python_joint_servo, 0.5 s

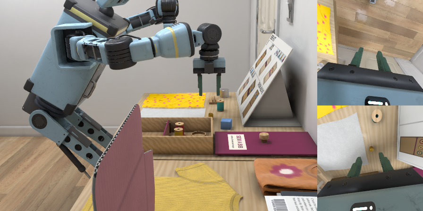R joints 124 54 -82 74 -92 99 -67, 596 -424 103, 0 0 -100, 100 -3 0, 50. L joints 136 40 -81 119 107 -100 82, 420 148 182, 0 0 -100, 0 100 0, 40. Torso joints 306. Base. Camera 561 -1753 467, -11 95 -29, 99 10 -5
right.servo_j([2.166, 0.936, -1.426, 1.298, -1.609, 1.723, -1.177])
right.gripper.move(0.050)
left.servo_j([2.381, 0.691, -1.407, 2.076, 1.873, -1.751, 1.426])
left.gripper.move(0.040)
torso.move(0.306)
base.move(0.000, 0.000, 0.000)

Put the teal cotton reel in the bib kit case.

right.servo_j([2.154, 0.713, -1.423, 1.173, -1.631, 1.707, -1.085])
left.servo_j([2.382, 0.690, -1.407, 2.076, 1.873, -1.751, 1.427])
